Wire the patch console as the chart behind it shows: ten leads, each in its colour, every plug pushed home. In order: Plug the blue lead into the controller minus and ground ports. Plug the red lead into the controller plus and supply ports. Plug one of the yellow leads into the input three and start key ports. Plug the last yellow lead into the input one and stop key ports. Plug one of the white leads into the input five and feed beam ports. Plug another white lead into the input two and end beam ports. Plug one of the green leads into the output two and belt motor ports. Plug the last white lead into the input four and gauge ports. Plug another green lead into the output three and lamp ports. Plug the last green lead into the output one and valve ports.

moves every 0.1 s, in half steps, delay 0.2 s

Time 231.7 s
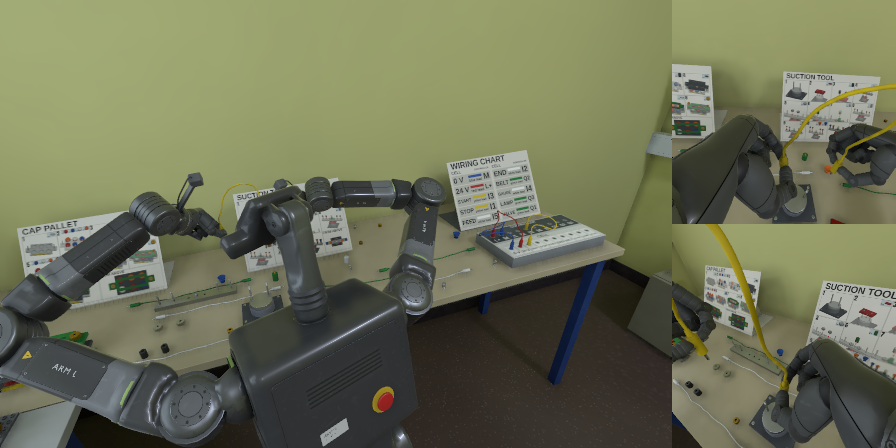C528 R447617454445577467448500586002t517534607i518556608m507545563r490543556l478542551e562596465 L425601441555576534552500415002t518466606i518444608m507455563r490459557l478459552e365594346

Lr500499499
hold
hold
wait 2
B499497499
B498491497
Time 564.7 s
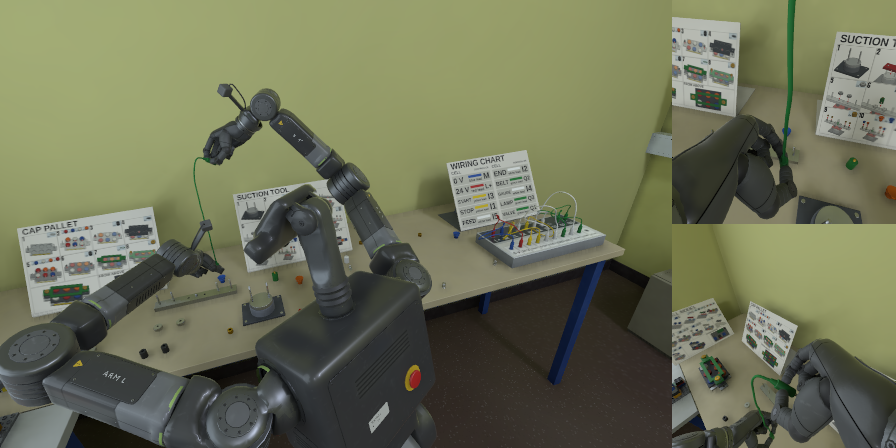C528 R416562466455577454429500570002t518534606i519556607m507545563r490543556l478542551e509583471 L409638455543579543572498431001t518466606i520444608m506456568r490460560l479460555e383602341

hold
hold
Lm500499498r499499499l500499499
R502504498 L500490496
R504526500 L492472490t501495498i500507496m500499499r500499499l500499499
R506552502500498500500 L482450482500500502500r500498499
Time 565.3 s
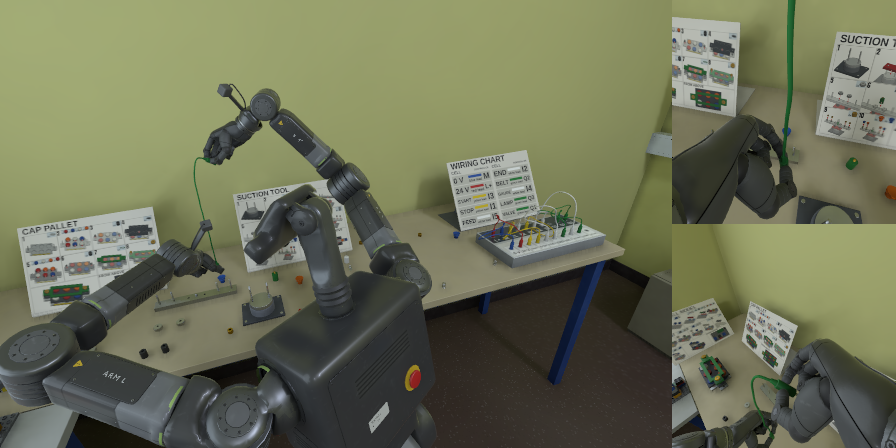C528 R416562466455577454429500570001t518534606i519556608m507545563r490543556l478542551e509584471 L409638455543579543572498431001t518466606i520444609m506456563r490459557l478459552e383602341

R508576504 L474428474t501496498
R510588504 L472414468498502504500
R510594502 L470410466i501506497e508470476
R508594502 L472408468498500504500e510468482
R506594500 L476408472496500506500t500496498e512468492
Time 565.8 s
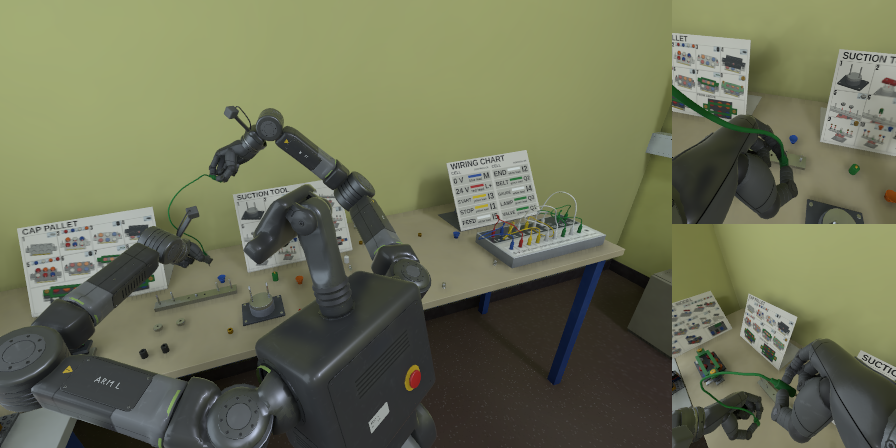C528 R418579467455577454428500570001t518534606i519556608m507545563r490543556l478542551e517598480 L402622449542580542572499430002t519466607i519444608m506455563r490457556l478458551e384596334

R502592494498498500500 L482402478494500508500e518458504
R496594490496498502500 L490402486492500508500e522454520
R490590484494500504500 L496400494490500510500e528450532
R484590478494500506500 L502402502486500514500e538442546
R478588472492500506500 L508400506484500516500e548438556
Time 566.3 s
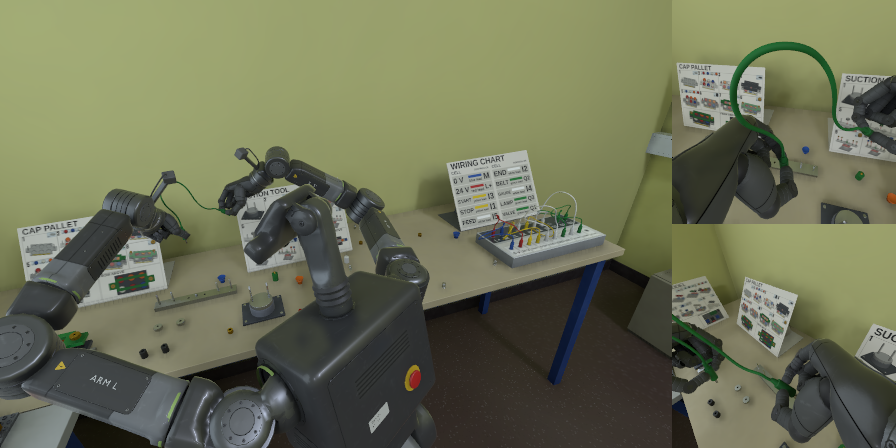C528 R418602466455576453428500569001t518534606i519556608m507545563r490543556l478542551e522610485 L397600444537584539572500431002t519466607i519444609m506455563r490457556l478458551e387588334

R474584468492500508500 L514396510484500516500e560434562
R474580468492500508500 L514404510484500514500
R478566472494500506500 L512420510486500514500
R484550478494500504500 L510440506490500510500
R492524488 L506468502
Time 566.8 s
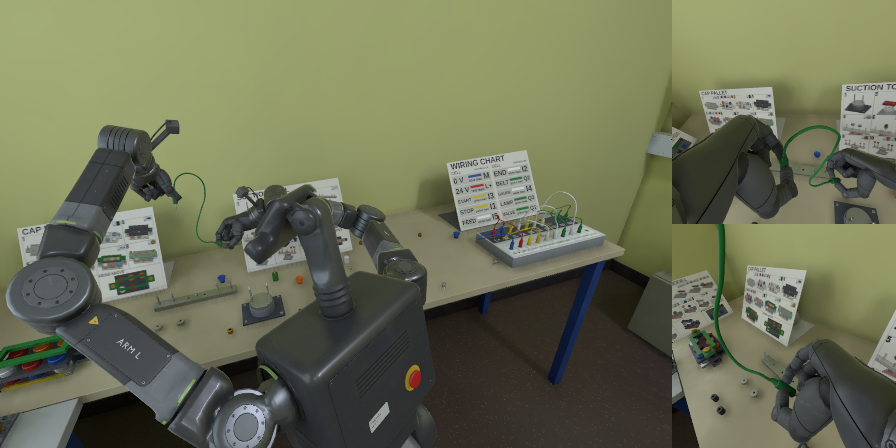C528 R411625459451570448428500569001t518534606i519556608m507545563r490543556l478542551e523624487 L398575445526593527572500430002t518466607i519444609m506455563r490457556l478458551e401572347

hold
hold
hold
R502498498
R502498498
